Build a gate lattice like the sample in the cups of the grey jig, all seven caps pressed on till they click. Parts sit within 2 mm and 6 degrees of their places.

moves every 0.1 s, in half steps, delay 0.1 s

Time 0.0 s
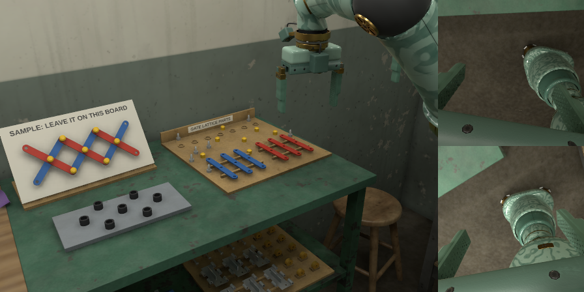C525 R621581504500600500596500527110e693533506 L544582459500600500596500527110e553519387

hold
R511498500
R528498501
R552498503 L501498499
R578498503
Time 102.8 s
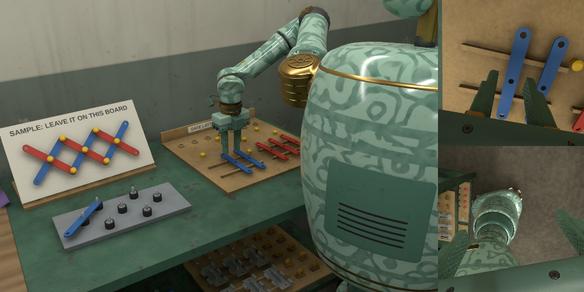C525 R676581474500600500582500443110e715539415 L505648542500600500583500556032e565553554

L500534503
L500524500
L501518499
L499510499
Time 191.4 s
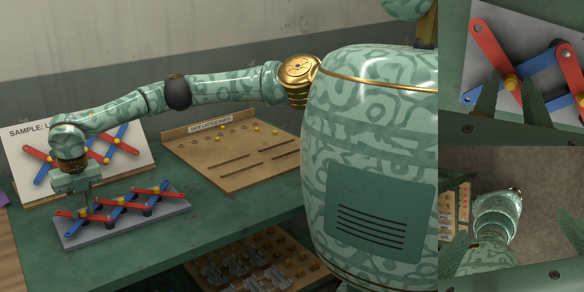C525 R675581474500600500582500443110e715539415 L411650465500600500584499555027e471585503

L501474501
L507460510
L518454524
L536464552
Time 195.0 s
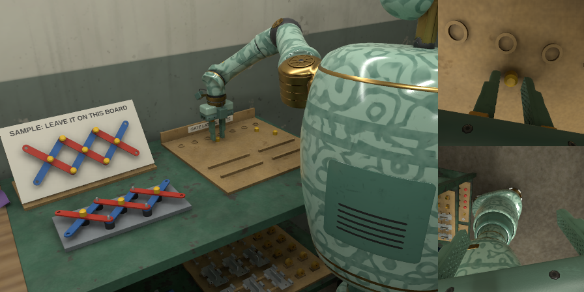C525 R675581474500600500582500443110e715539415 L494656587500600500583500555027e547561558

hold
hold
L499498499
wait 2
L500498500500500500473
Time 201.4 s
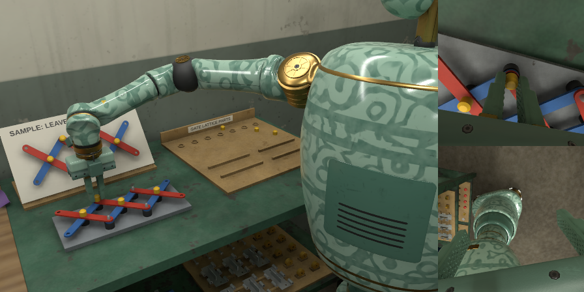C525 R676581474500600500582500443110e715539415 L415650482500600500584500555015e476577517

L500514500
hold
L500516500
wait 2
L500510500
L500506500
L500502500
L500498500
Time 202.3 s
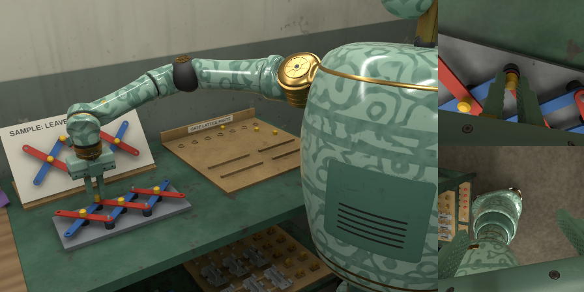C525 R675581474500600500582500443110e715539415 L415650482500600500584500555015e476577517

L500496500
L500494500
hold
hold
hold
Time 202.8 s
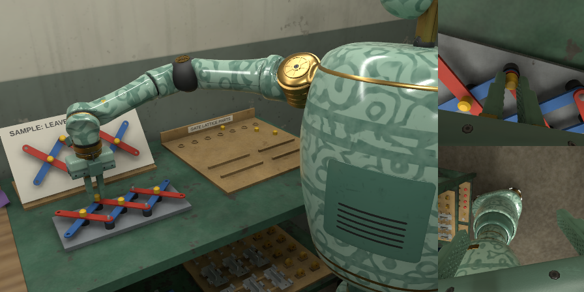C525 R675581474500600500582500443110e715539415 L415650482501600500584499555015e476577517

L500500500
L500502500
hold
hold
hold
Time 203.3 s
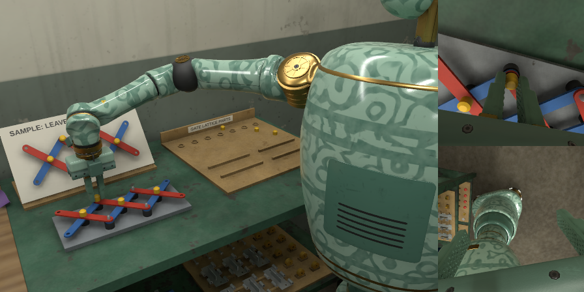C525 R675581474500600500582500443110e715539415 L415650482500600500584500555015e476577517

L500500500500500500514
L500500500500500500512
hold
hold
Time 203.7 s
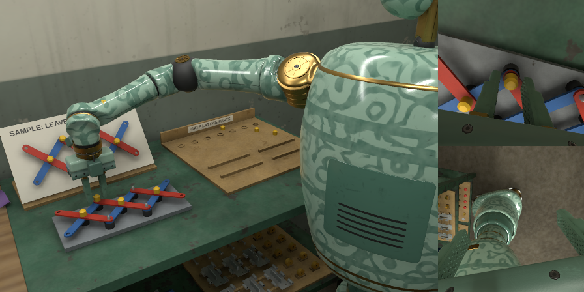C525 R675581474500600500582500443110e715539415 L415650482500600500584500555027e476577517

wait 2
L499488499
L500476500
L507462510
L518454524
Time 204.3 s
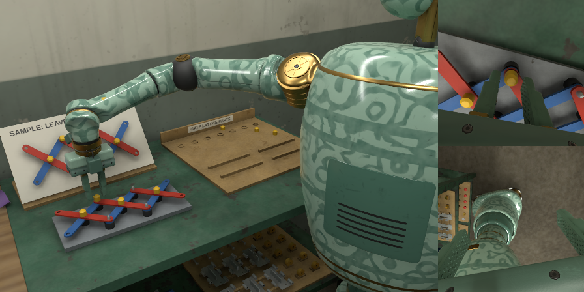C525 R675581474500600500582500443110e715539415 L415647482501600500584499555027e476576517

L531462550
L546478572
L555492586
L559498590
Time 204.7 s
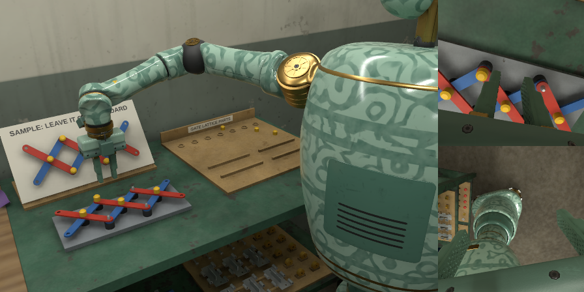C525 R675581474500600500582500443110e715539415 L422641493500600500584500555027e482568526

L562500591
L560498589
L557498589
L557500589
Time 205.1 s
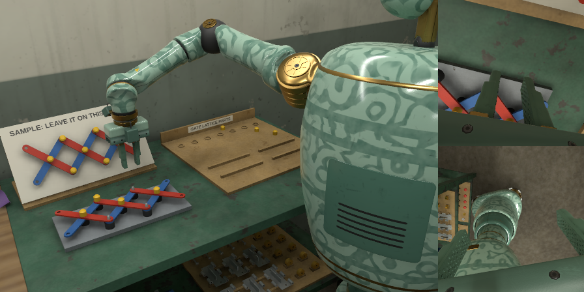C525 R675581474500600500582500443110e715539415 L435640512500600500584500555027e494557538

L557500589
L557500589
L556500588e556478524
L556500588
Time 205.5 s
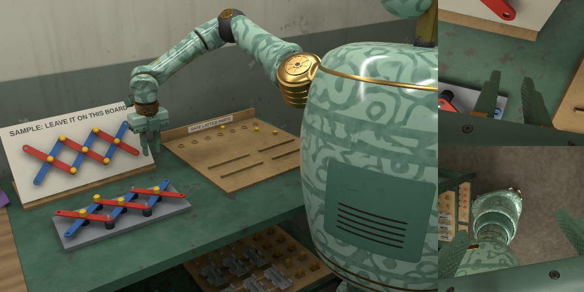C525 R675581474500600500582500443110e715539415 L446641531500600500584500555027e507552546

L556498588
L556498588
L556500588
L559500590
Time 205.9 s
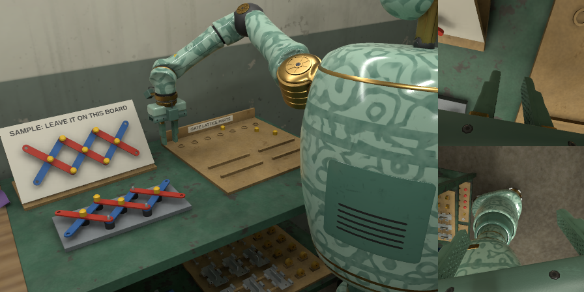C525 R675581474500600500582500443110e715539415 L458641550500600500584500555027e519549550

L559500588
L559500588
L557500589e539504509
L557500589
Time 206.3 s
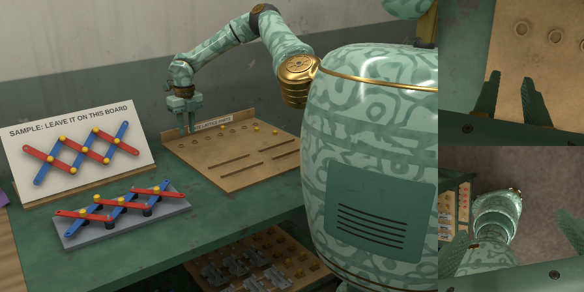C525 R675581474500600500582500443110e715539415 L470641568500600500583500555027e530550554

L556498588
L557500589
L557500589
L559500588
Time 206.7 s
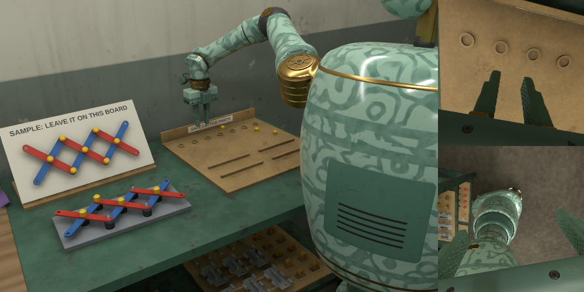C525 R675581474500600500582500443110e715539415 L482641587500600500583500555027e538552556

L559498588e511522506
L556500588
L550512582
L545530570
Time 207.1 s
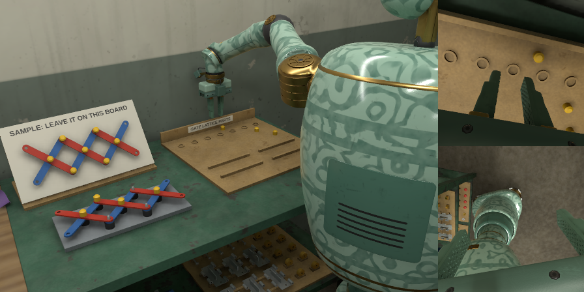C525 R675581474500600500582500443110e715539415 L494641606500600500584500555027e541558557

L527550543
L510560516
L499552501
L497538500
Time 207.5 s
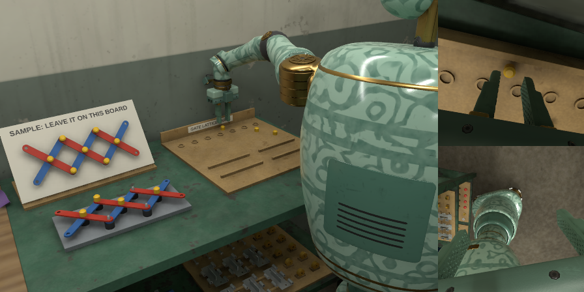C525 R675581474500600500582500443110e715539415 L499653613500600500583500555027e538572559

L499526499
L499520499
L499512499
hold
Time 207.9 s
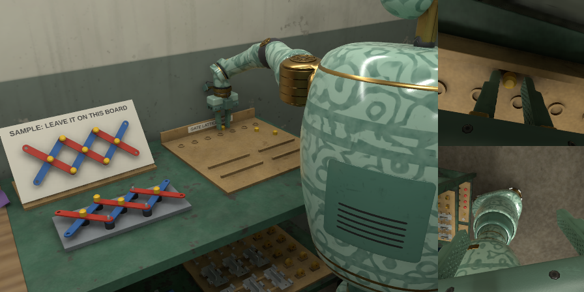C525 R675581474500600500582500443110e715539415 L499657613500600500584500555027e538575559

hold
hold
L500498500500500500473
hold
hold
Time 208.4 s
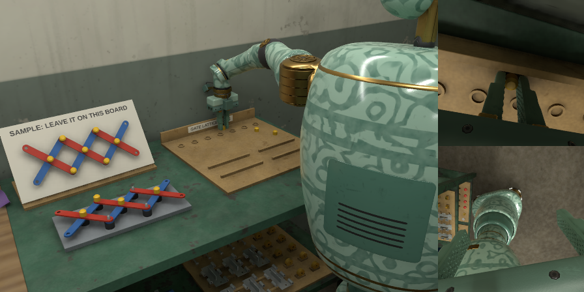C525 R675581474500600500582500443110e715539415 L499657613500600500584500555015e537575559

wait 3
L499488499
L499474499
L500456500e506460500
L497442494
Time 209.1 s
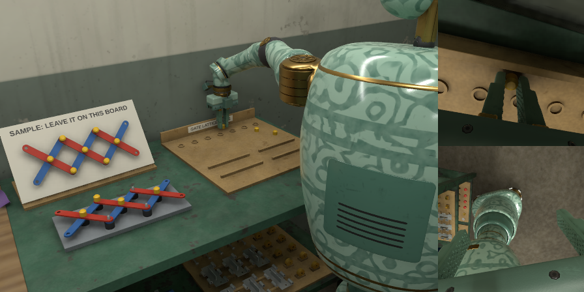C525 R675581475500600500582500443110e715539415 L499655613500600500584499555016e538573559

L487436471
L474438444
L462460423
L455482410
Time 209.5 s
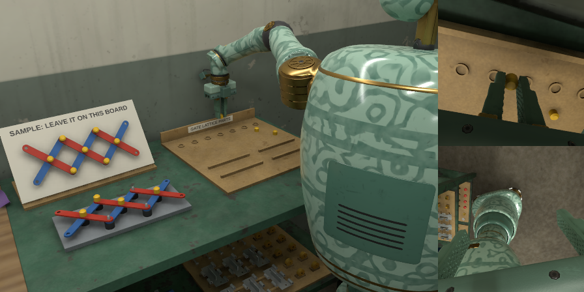C525 R675581475500600500582500443110e715539415 L496643608501600501583499555016e541561558

L453498404e499460490
L454502403
L454502403
L456502401
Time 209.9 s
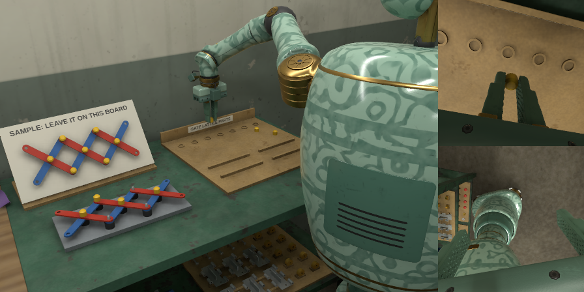C525 R675580475500600500582500443110e715538415 L487641589501600501584499555016e542551556

L457498406
L457498406e471478489
L455498404
L455498404
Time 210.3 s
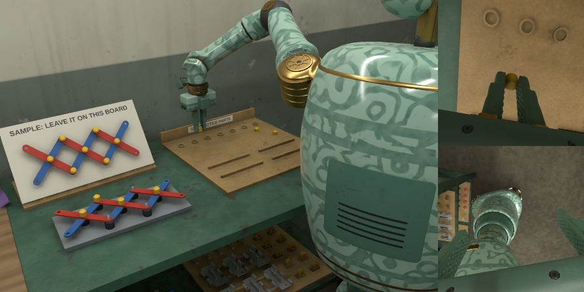C525 R675581475500600500582500443110e715539415 L478641569501600501584499555016e537547554

L455500404
L455500404
L455500404
L455500404
